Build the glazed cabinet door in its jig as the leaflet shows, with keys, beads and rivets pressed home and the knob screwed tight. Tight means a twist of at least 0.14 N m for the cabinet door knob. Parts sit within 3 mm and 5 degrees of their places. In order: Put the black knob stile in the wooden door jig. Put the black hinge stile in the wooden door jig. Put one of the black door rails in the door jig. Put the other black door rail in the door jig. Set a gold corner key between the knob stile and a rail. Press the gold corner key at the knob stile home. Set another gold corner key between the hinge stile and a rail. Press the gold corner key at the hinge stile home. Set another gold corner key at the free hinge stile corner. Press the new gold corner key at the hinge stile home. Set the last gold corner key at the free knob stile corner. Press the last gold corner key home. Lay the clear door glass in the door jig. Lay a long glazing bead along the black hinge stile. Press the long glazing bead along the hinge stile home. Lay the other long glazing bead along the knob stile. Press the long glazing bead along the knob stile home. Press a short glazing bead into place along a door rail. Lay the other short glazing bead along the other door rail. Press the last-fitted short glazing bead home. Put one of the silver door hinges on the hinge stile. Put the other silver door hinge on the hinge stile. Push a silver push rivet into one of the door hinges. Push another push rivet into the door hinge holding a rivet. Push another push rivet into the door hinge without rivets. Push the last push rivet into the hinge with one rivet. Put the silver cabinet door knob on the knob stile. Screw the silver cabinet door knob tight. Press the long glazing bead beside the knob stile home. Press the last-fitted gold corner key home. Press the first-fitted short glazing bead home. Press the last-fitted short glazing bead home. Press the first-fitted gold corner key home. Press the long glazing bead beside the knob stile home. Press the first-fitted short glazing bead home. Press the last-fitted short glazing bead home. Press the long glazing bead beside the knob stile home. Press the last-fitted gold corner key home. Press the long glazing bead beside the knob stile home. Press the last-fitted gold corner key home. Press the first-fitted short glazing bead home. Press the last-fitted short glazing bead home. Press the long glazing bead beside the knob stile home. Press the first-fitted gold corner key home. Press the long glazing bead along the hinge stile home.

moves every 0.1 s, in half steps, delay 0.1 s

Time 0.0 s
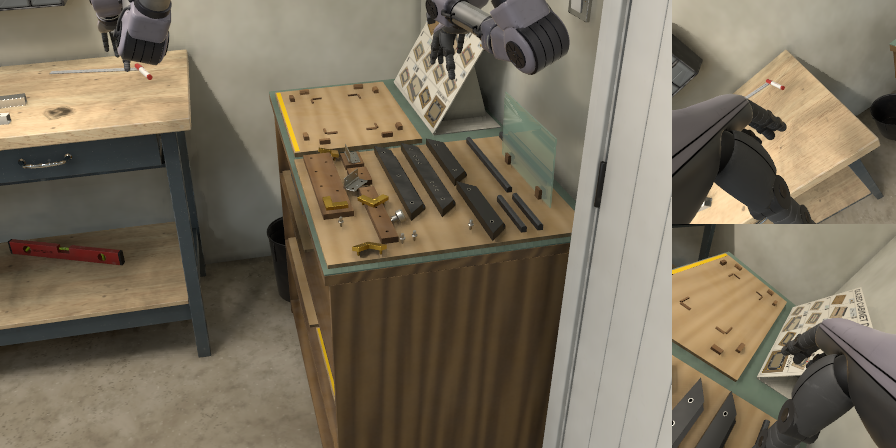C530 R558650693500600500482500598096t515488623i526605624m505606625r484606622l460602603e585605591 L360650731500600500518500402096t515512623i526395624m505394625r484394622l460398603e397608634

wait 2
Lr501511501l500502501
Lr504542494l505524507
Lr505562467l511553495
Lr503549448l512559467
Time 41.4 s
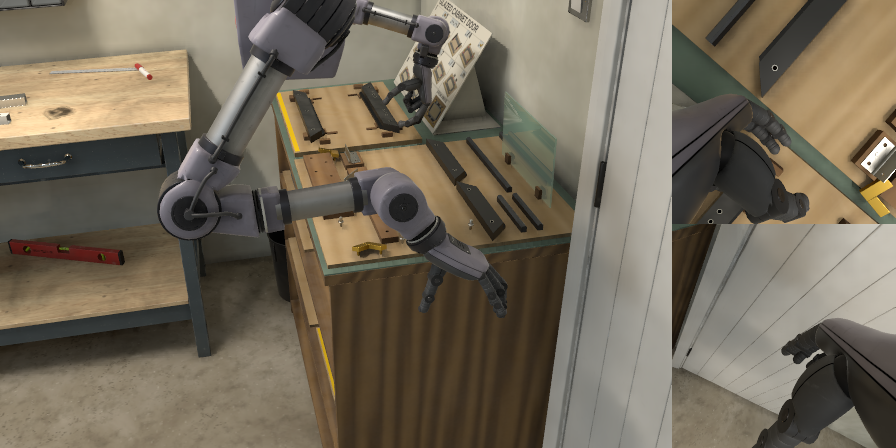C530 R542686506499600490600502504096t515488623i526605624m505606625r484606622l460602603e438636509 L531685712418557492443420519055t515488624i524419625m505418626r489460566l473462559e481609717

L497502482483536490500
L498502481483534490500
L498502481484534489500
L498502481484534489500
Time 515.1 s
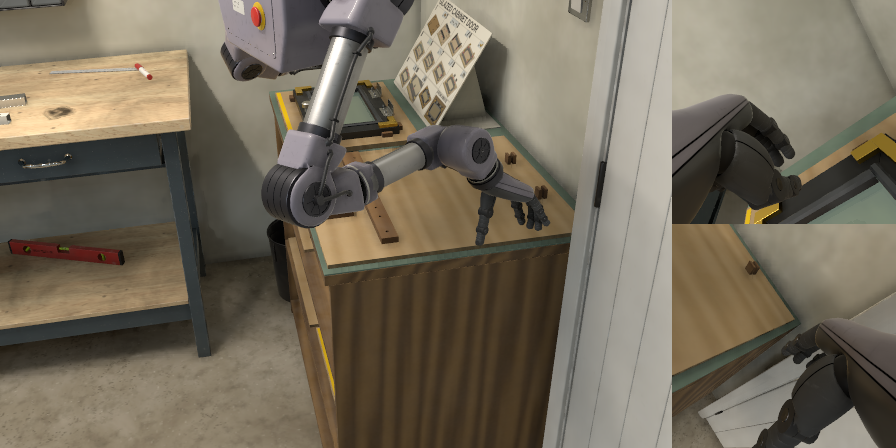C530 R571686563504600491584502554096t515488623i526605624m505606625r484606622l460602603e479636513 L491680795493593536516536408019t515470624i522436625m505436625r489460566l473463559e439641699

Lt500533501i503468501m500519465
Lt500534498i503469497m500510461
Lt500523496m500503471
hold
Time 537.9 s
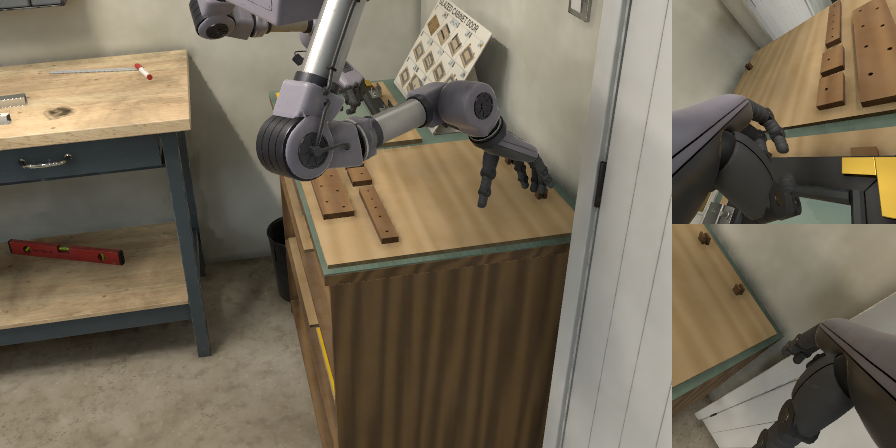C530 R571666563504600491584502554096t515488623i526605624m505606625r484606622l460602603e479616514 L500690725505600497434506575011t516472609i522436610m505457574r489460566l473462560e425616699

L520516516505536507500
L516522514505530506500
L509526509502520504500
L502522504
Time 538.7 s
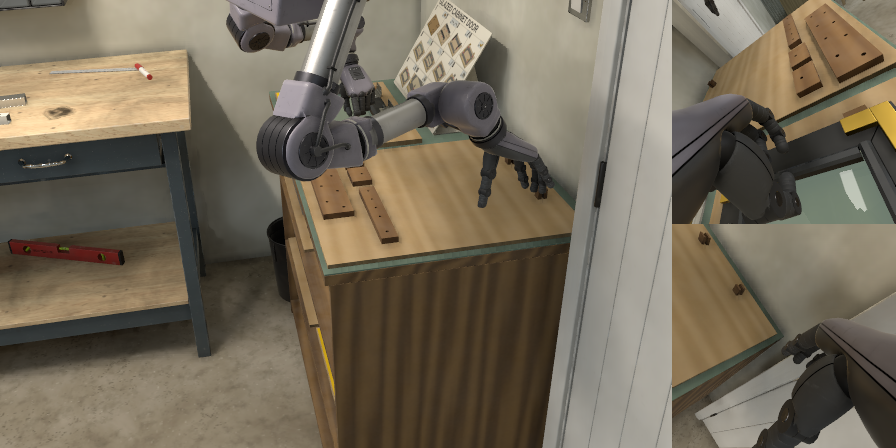C530 R571666563504600491584502554096t515488623i526605624m505606625r484606622l460602603e479616513 L504696729500600500458500591011t516472609i522436610m505457574r489460566l473462560e445623697

L500508498
L500520498502500500500
L500526498
L500526500
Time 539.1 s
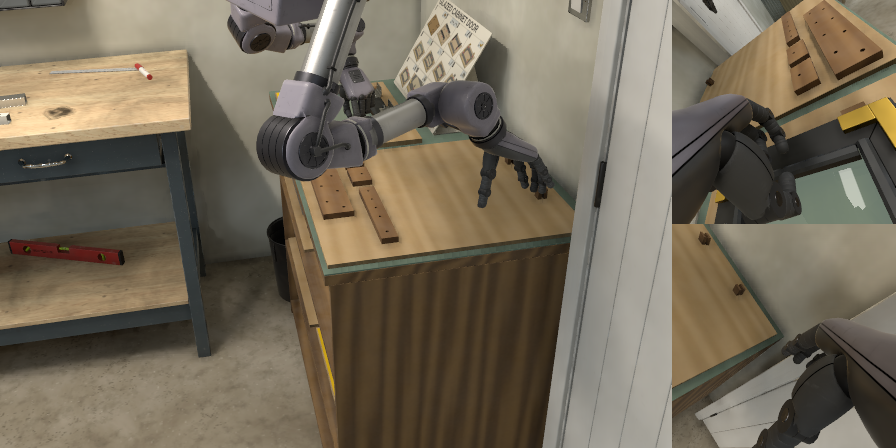C530 R571666563504600491584502554096t515488623i526605624m505606625r484606622l460602603e479616513 L504698728500600500458500591011t516472609i522436610m505457574r489460566l473462560e446623696

L500518502
hold
hold
L500502500t500498500i500501500
Lt500495500i500505500
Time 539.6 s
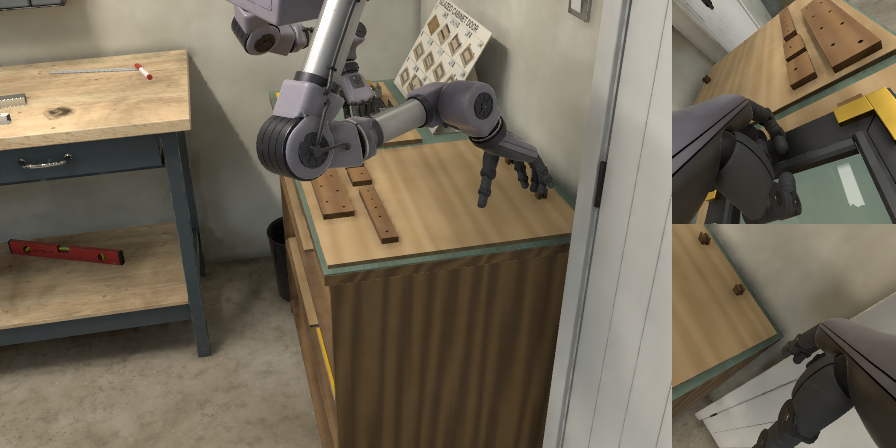C530 R571666563504600491584502554096t515488623i526605624m505606625r484606622l460602603e479616513 L504701728500600500458500591011t516472609i522436609m505457574r489460566l473462560e448624696

hold
Lt500496500i500504501
Li500504501
Lt500498500i500504501
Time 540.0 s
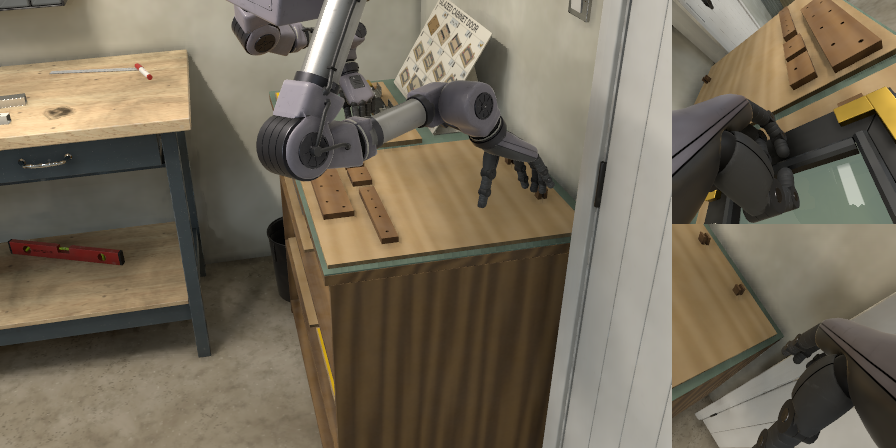C530 R571666563504600491584502554096t515488623i526605624m505606625r484606622l460602603e479616513 L504701728500600500458500591003t516467609i522441609m505457574r489460566l473462560e448624696

Lt500502499i500505500
Li500505500
Lt500498499i500502499m500500499r500500499
Lt500496499i500502498m500500497r500500497l500500497
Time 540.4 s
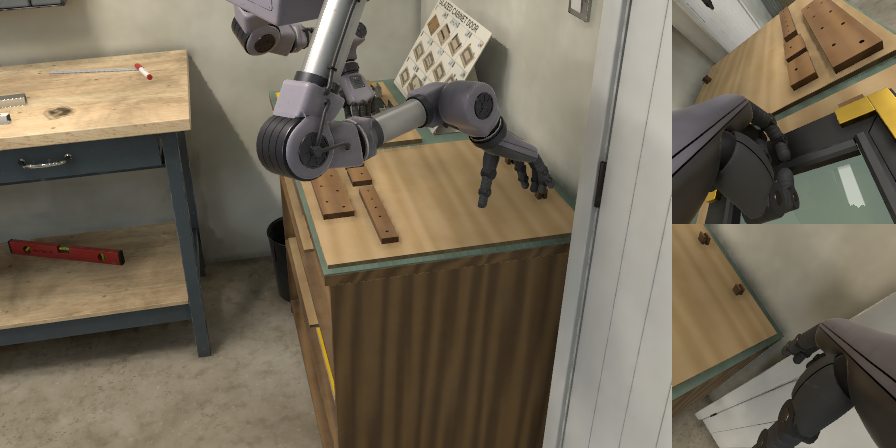C530 R571666563504600491584502554096t515488623i526605624m505606625r484606622l460602603e479616513 L504701728500600500458500591002t516468608i522446610m505457574r489460566l473462560e448624696

L498502502
Lt500496499m500500497r500500497
Li500504499m500500497r500500497l500500498
Lm500500497r500500497l500500498
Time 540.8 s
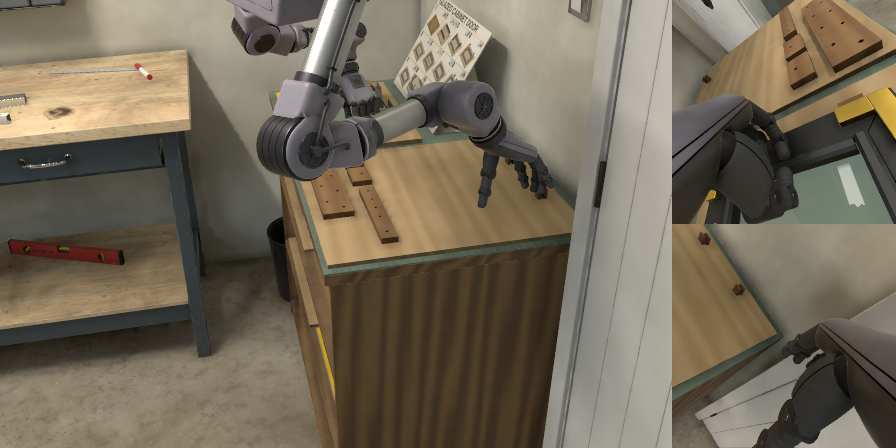C530 R571666563504600491584502554096t515488623i526605624m505606625r484606622l460602603e479616513 L504701728500600500458500591001t516466608i522444609m505456571r489460563l473462557e448624695

Lm500500497r500499498l500500498
hold
hold
Lm500499499r500499499l500499499
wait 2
L498500500
L498498500
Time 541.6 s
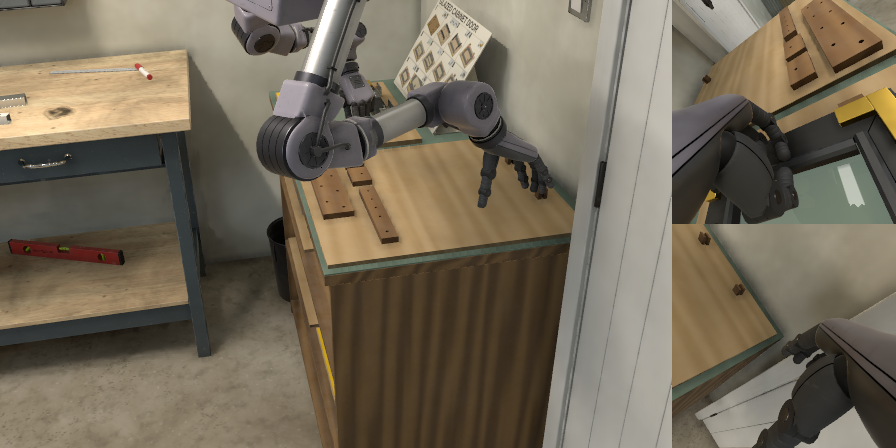C530 R571666563504600491584502554096t515488623i526605624m505606625r484606622l460602603e479616513 L504701728500600500458500591002t516466608i522445610m505456566r488458559l473461554e448624696

L500496500
hold
L500496502
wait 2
Lt502496498i500505497
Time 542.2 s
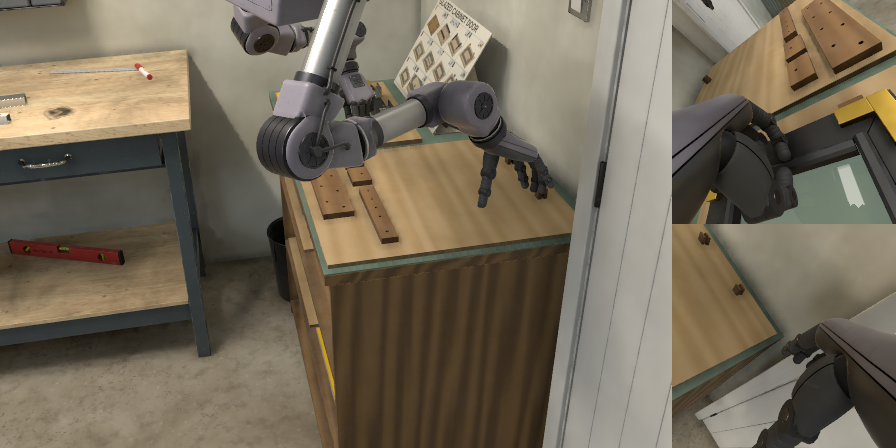C530 R571666563504600491584502554096t515488623i526605624m505606625r484606622l460602603e479616513 L504701728500600500458500591001t515466608i522445610m505455566r488458559l473461554e447624696

Lt501497499i500504498
Lt500499499i500501499
L500498500t500501500i500499500
hold
Lt500502500i500499500
Lt500503500i500495500m500501503r500501502l500501502
Lt500506500i501492499m500501505r500501504l500501504
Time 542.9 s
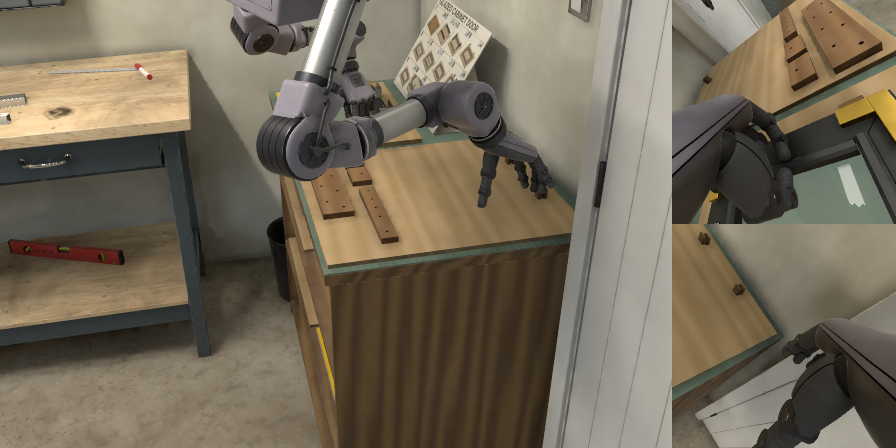C530 R571666563504600491584502554096t515488623i526605624m505606625r484606622l460602603e479616513 L504700728500600501458500591003t515467608i522444610m505455566r488458559l473461554e447624696

Li501493499m500500505r500501505l500501504
Lt500503500m500500504r500501504l500500503
Lt501500500m500500503l500500502
L500496500r500500502
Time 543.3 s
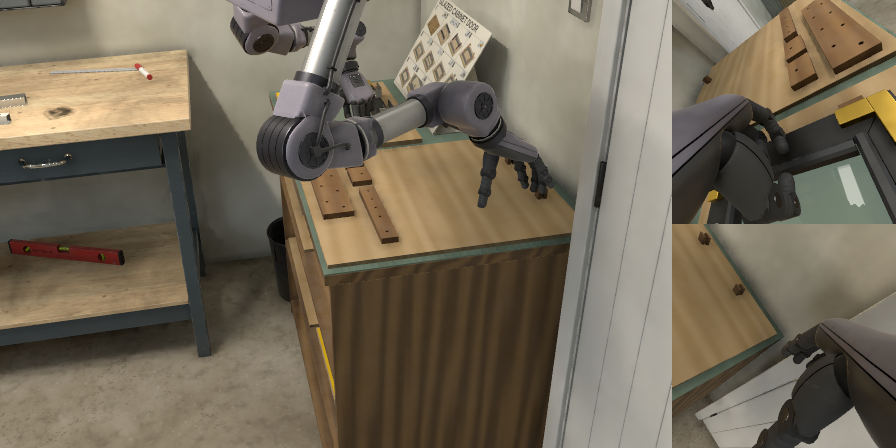C530 R571666563504600491584502554096t515488623i526605624m505606625r484606622l460602603e479616513 L504700728500600500458500591012t515472608i522436609m505456572r489460564l473462558e447624696

L500476500t500499500r500500501
L498456498500496500500
L495450493504484500500
L492458485506472501500
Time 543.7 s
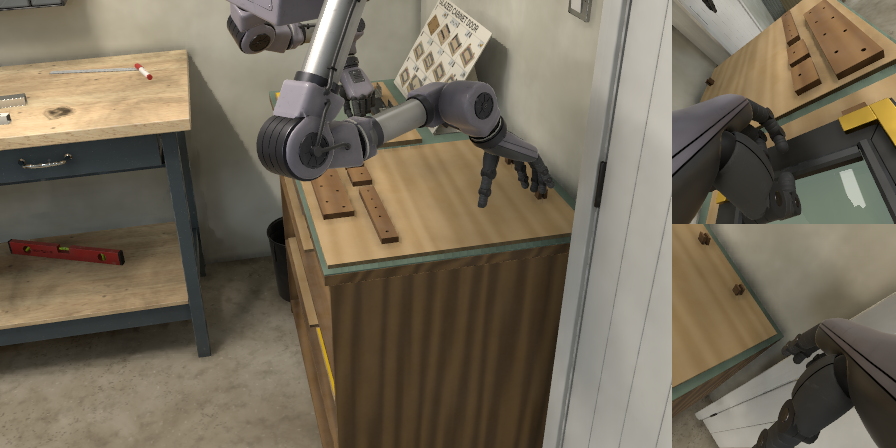C530 R571666563504600491584502554096t515488623i526605624m505606625r484606622l460602603e479616513 L504696728500600501457499590011t515472608i522436609m505456574r489460566l473462559e444623696

L490468479506466501500
L491472477506464499500
L490474479506462499500
L490476479506462501500
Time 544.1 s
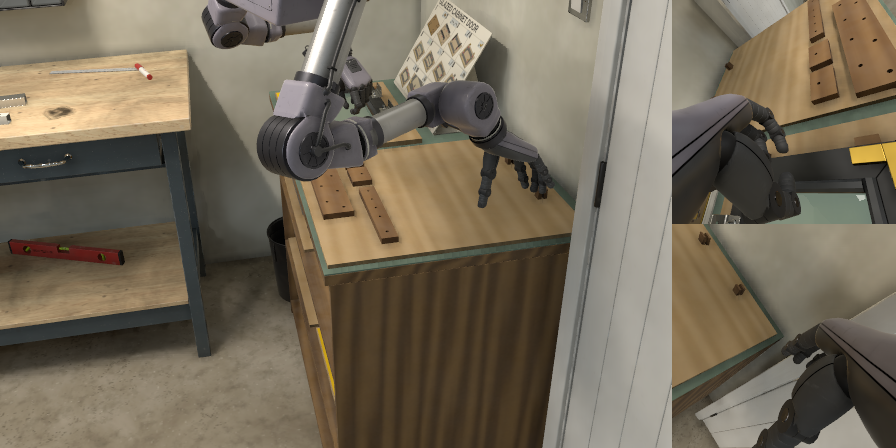C530 R571666563504600491584502554096t515488623i526605624m505606625r484606622l460602603e479616513 L502688725499600506438495578011t515472608i522436609m505456574r489460566l473462559e429619696

L492474479508462501500
L491474477508464501500
L491476477506464503500
L492476479506462503500
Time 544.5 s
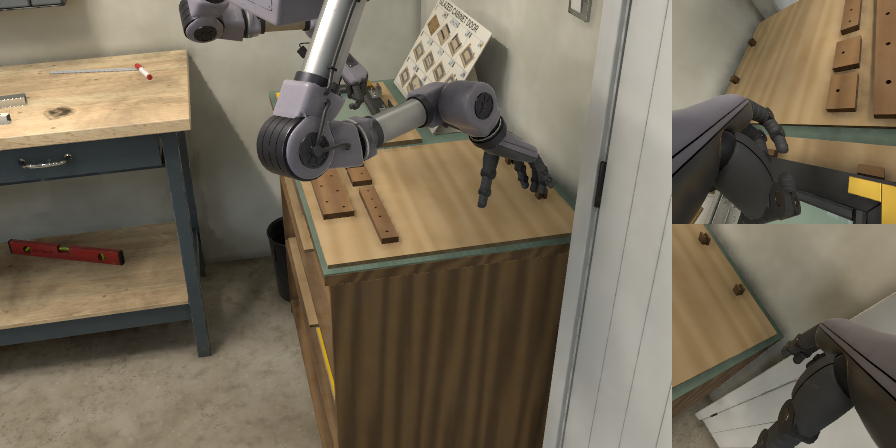C530 R571666563504600491584502554096t515488623i526605624m505606625r484606622l460602603e479616513 L500683721495599510420490559011t515472608i522436609m505456574r489460566l473462559e416614693

L494476479506462503500
L492476479506462503500
L492476479505462506500
L492474479505462506500
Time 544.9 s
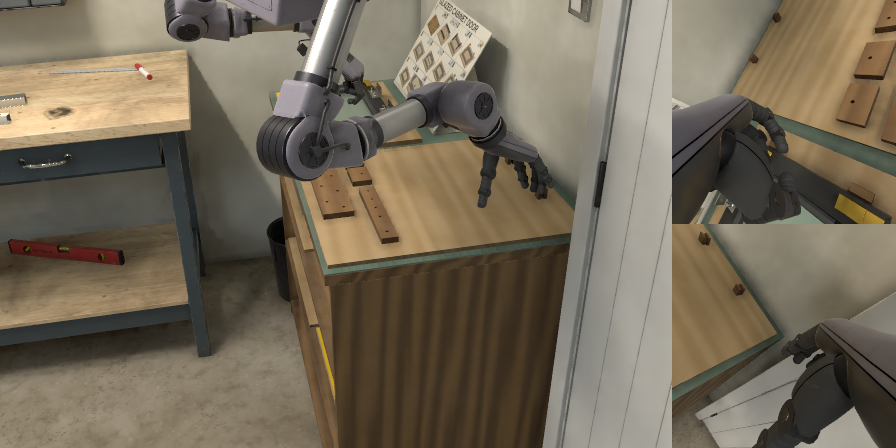C530 R571666563504600491584502554096t515488623i526605624m505606625r484606622l460602603e479616513 L498678716490599512407486535011t515472608i522436609m505456574r489460566l473462559e409613688

L492474479505462506500
L492476479505462507500
L492476481505462507500
L492476481505464507500
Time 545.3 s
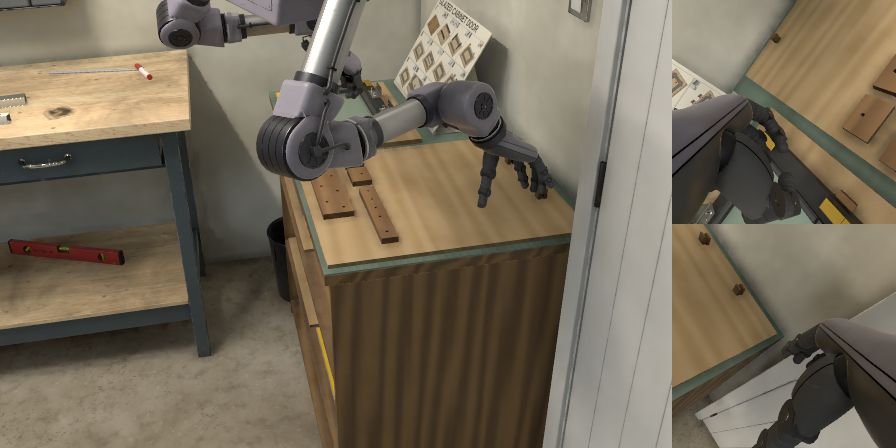C530 R571666563504600491584502554096t515488623i526605624m505606625r484606622l460602603e479616513 L496673712482598512402481509011t515472608i522436609m505456574r489460566l473462559e407615679

L492478485505470506500
L495486489502478504500
L497492494
L500498498500496502500
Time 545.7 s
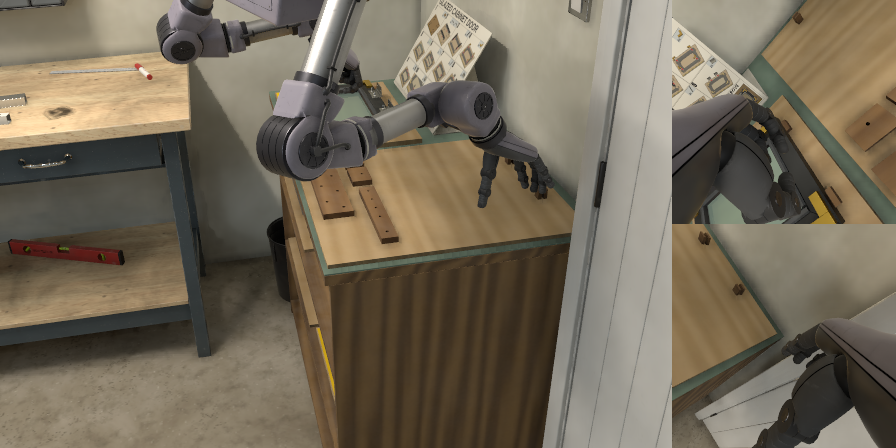C530 R571666563504600491584502554096t515488623i526605624m505606625r484606622l460602603e479616513 L494669709476597509403478486011t515472608i522436609m505456574r489460566l473462559e409619669

hold
hold
hold
R500510500e500510500 L500508500e500510500
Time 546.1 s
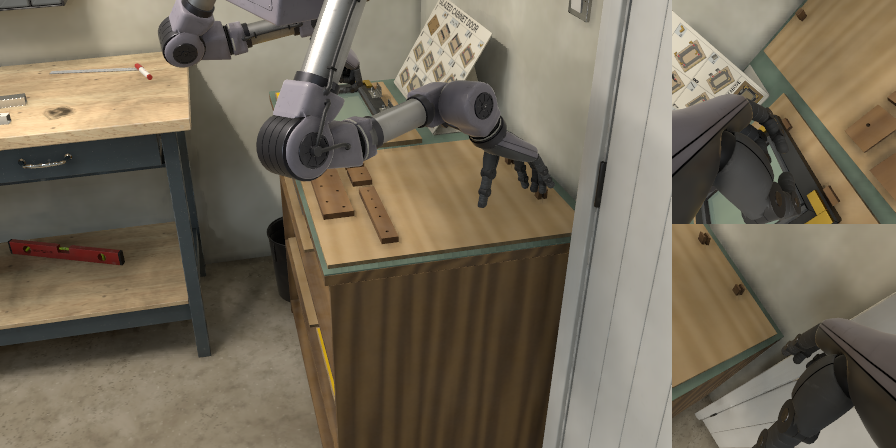C530 R571666563504600491584502554096t515488623i526605624m505606625r484606622l460602603e479616513 L494668708475597509404477485011t515472608i522436609m505456574r489460566l473462559e410620668

R500524500e500526500 L500524500e500526500
R500540500e500540500 L500542500e500540498
R500552500e498546502 L500552500e501546494
R500554500e498546504 L500552500e503546494
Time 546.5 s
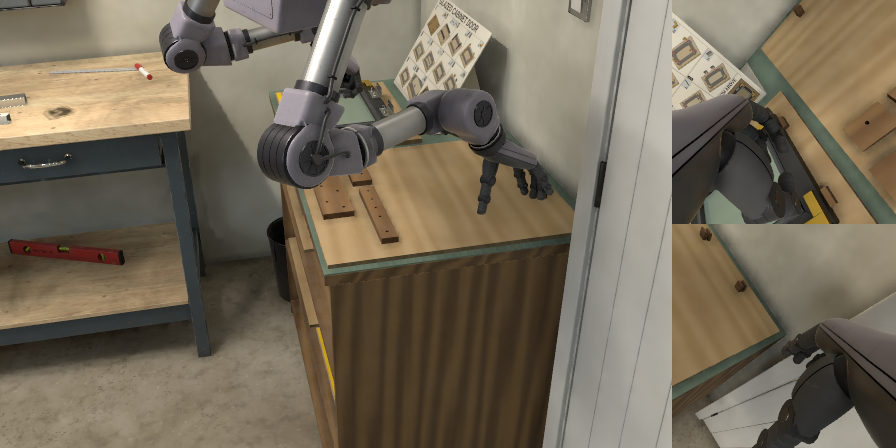C530 R571671563504600491584502554096t515488623i526605624m505606625r484606622l460602603e479621514 L494673708475596509404477485011t515472608i522436609m505456574r489460566l473462559e410625667

R500548500e498544502 L500548500e502544496
R500542500e500544500 L500544500e500544500
R500542500e500544498 L500542500e498544500
R500536500e502542496 L500536500e496542504
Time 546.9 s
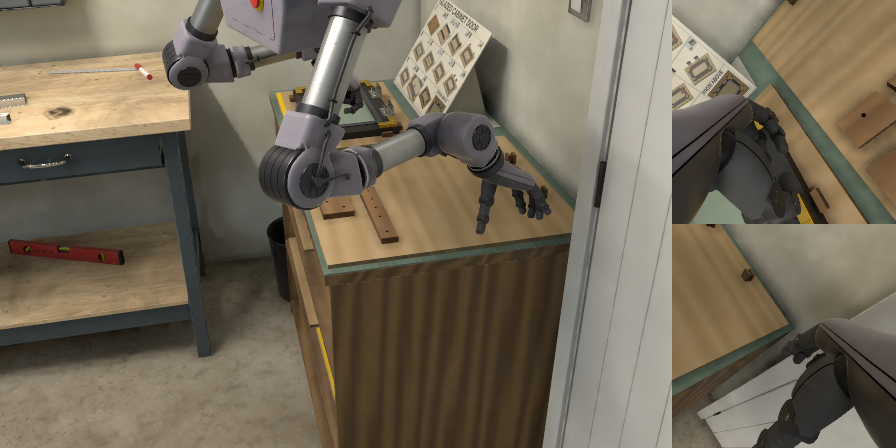C530 R571681563504600491584502554096t515488623i526605624m505606625r484606622l460602603e479630514 L494683708475597509404477485011t515472608i522436609m505456574r489460566l473462559e410634667

R500524500e503534494 L500524500e495532509
hold
L500500500
hold
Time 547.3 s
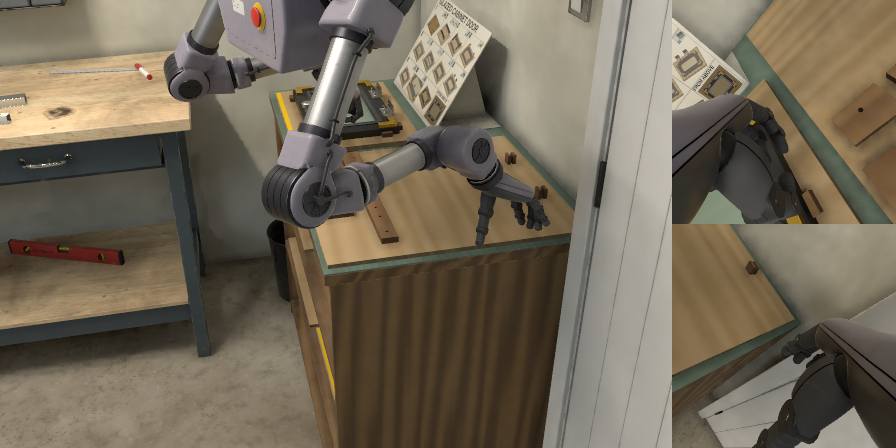C530 R571686563504600491584502554096t515488623i526605624m505606625r484606622l460602603e479637513 L494688708476597509404477485011t515472608i522436609m505456574r489460566l473462559e410641668

hold
hold
L499496522500486498500
L497494547500472496500
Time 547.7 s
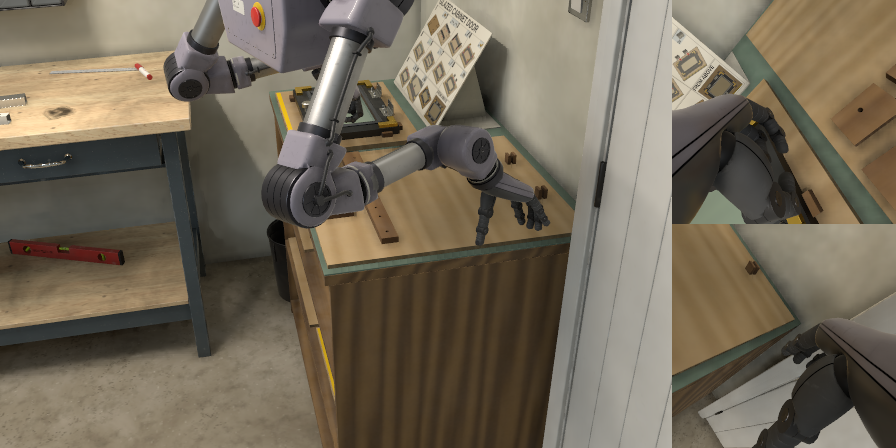C530 R571686563504600491584502554096t515488623i526605624m505606625r484606622l460602603e479636513 L494688708475597509404477485011t515472608i522436609m505456574r489460566l473462559e410640668

L497492565499464494500
L498492567499462494500
L498492567499460494500
L496492567501460494500
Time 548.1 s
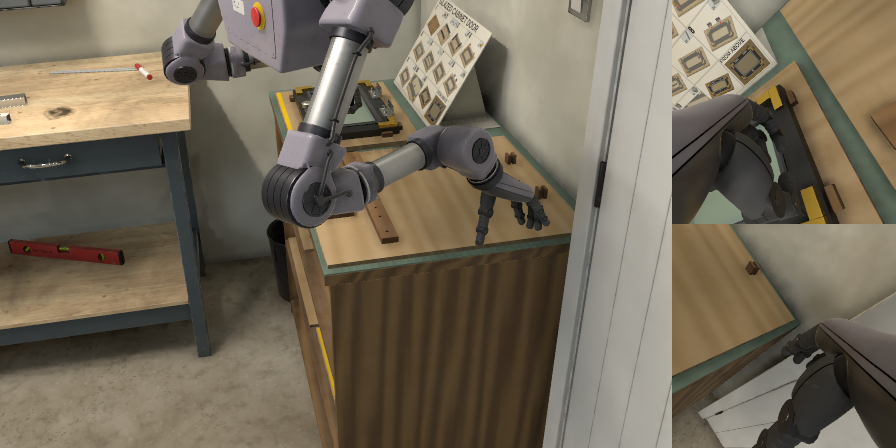C530 R571686563504600491584502554096t515488623i526605624m505606625r484606622l460602603e479636513 L494687719477597503409480463011t515472608i522436609m505456574r489460566l473462559e406634681

L496492567501460494500
L496494567501460494500
L496496567501460494500
L496496567504460496500
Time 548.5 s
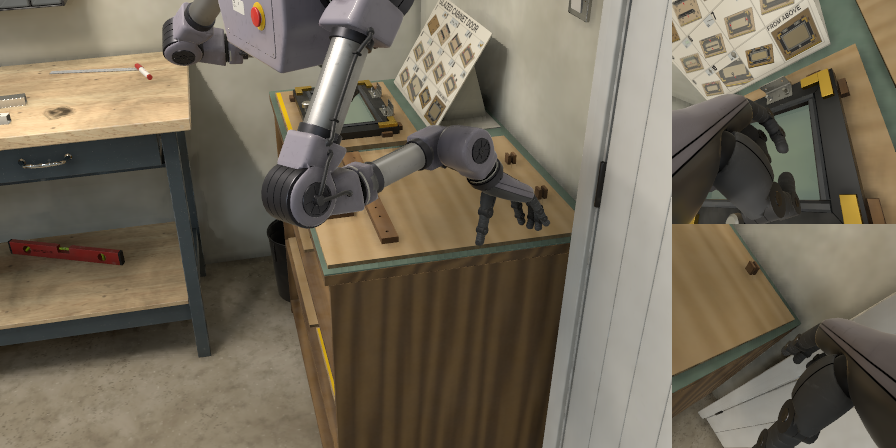C530 R571686563504600491584502554096t515488623i526605624m505606625r484606622l460602603e479636513 L493685733481598497422483439011t515472608i522436609m505456574r489460566l473462559e406627693

L496498567504458496500
L497498565504460496500
L495500565504460496500
L496502567504460496500
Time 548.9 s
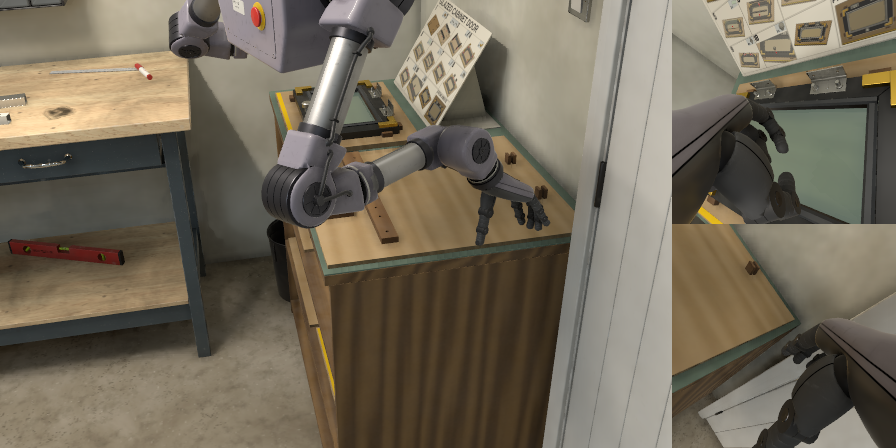C530 R571686563504600491584502554096t515488623i526605624m505606625r484606622l460602603e479636513 L493685745486599494440486421011t515472608i522436609m505456574r489460566l473462559e409626698

L495504565504460496500
L497506565506460495500
L497508565506460495500
L495508565506460495500
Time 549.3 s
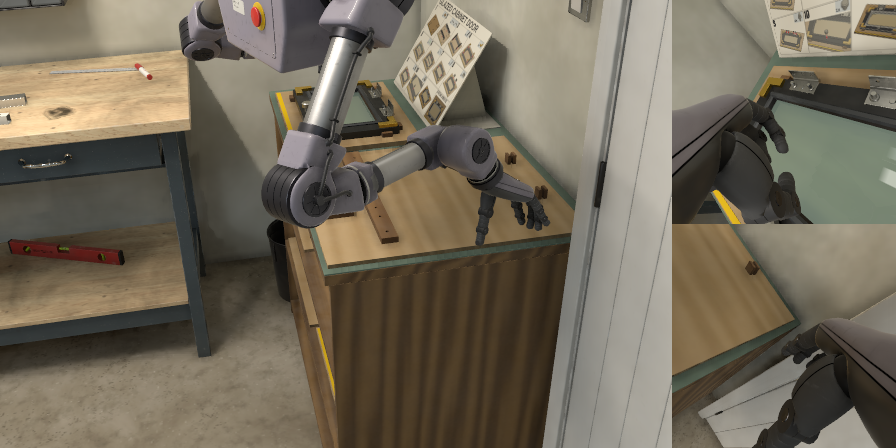C530 R571686563504600491584502554096t515488623i526605624m505606625r484606622l460602603e479637513 L492685760492599492467490406011t515472608i522436609m505456574r489460566l473462559e415629700

L495508565506460497500
L495510565506460499500
L499514564506460497500
L497514565508460497500
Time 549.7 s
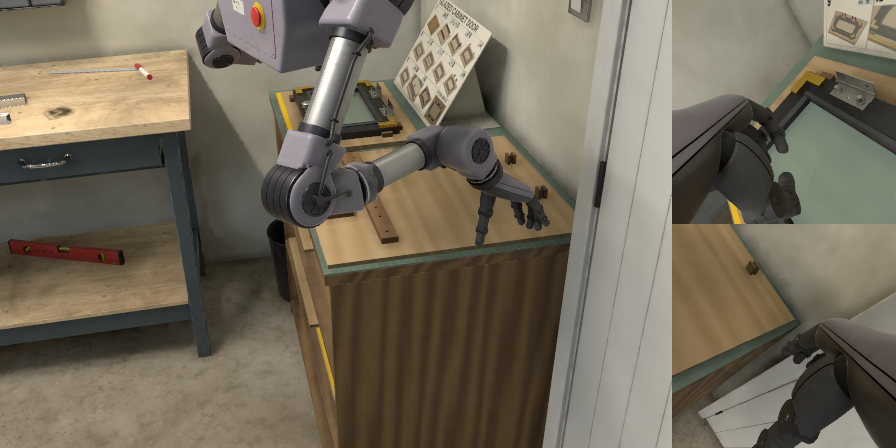C530 R571686563504600491584502554096t515488623i526605624m505606625r484606622l460602603e479637514 L491687772496600493492493401011t515472608i522436609m505456574r489460566l473462559e426634701

L497514565508460499500
L497516565506460499500
L497518563506460499500
L497520559508464501500
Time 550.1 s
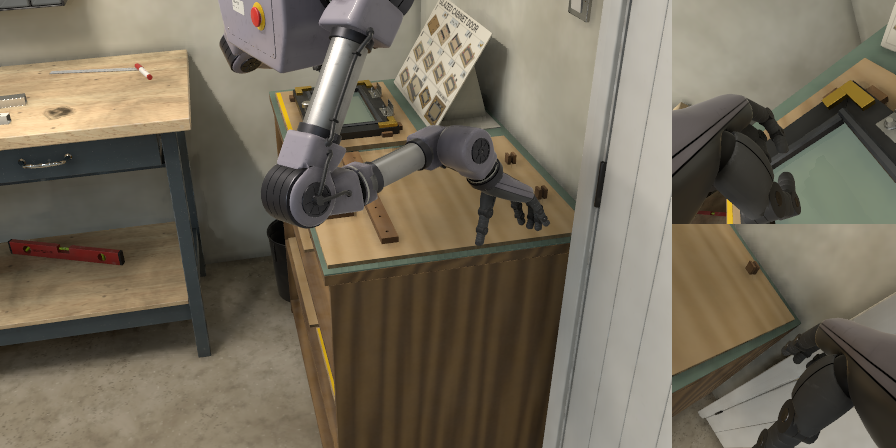C530 R571686563504600491584502554096t515488623i526605624m505606625r484606622l460602603e479637514 L491690787500600497524497403011t515472608i522436609m505456574r489460566l473462559e440638704

L499524540506474501500
L500526520504486502500
L499520506
hold
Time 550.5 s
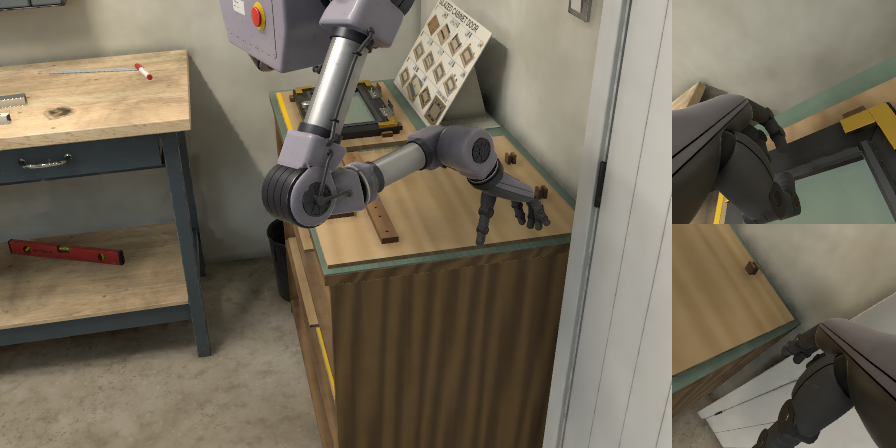C530 R571686563504600491584502554096t515488623i526605624m505606625r484606622l460602603e479637514 L490695796500600500542500409011t515472608i522436609m505456574r489460566l473462559e453638706

hold
hold
L500514500
L502526500
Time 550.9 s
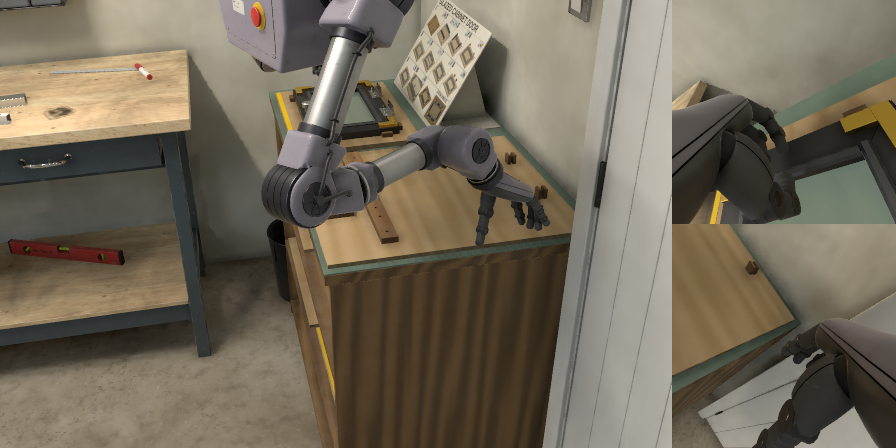C530 R571686563504600491584502554096t515488623i526605624m505606625r484606622l460602603e479637513 L490696796500600500542500409011t515472608i522436609m505456574r489460566l473462559e454638706

L502530500
L502522500
L500512502500500500500
hold
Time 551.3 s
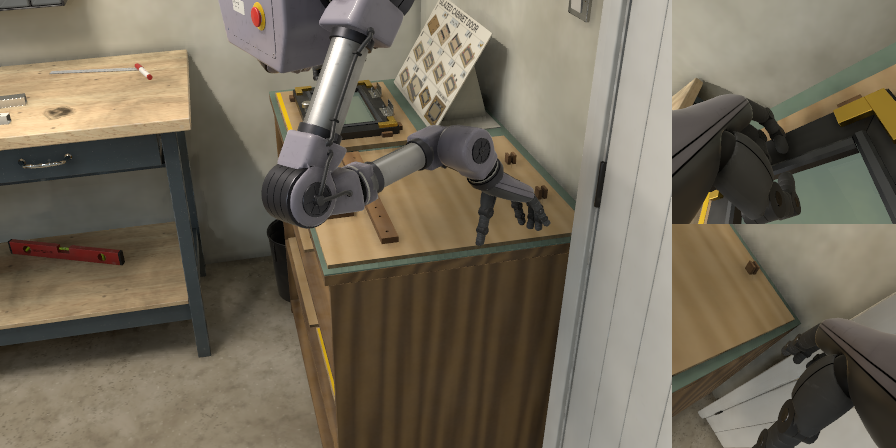C530 R571686563504600491584502554096t515488623i526605624m505606625r484606622l460602603e479637513 L490701796500600500542500409011t515472608i522436609m505456574r489460566l473462559e457639705

hold
Lt500499500i500501500
Lt500495500i499504500
hold
Li499504500
